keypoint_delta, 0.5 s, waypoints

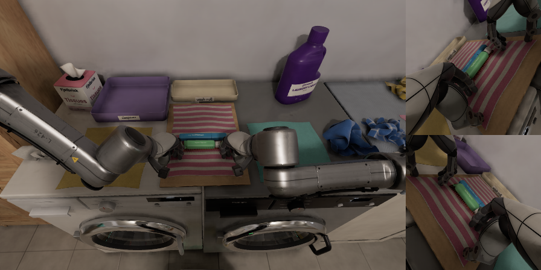R 89 520 341, -1 100 2, -43 -2 90, 44, tips 14 21 134, 25 81 136, 7 81 136, -11 81 131. L -95 520 338, 1 100 3, -44 3 -90, 44, tips 14 -21 134, 25 -80 136, 6 -81 135, -11 -81 132. Base. Head 0 49. Camera 552, 0 75 66, 100 0 0

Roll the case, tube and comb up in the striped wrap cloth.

R499510500498500504502500496t500500500i500499500m499500500r500500500 L500509500502501504498501496t500500500i500500500m500500500r500500500 B500500500
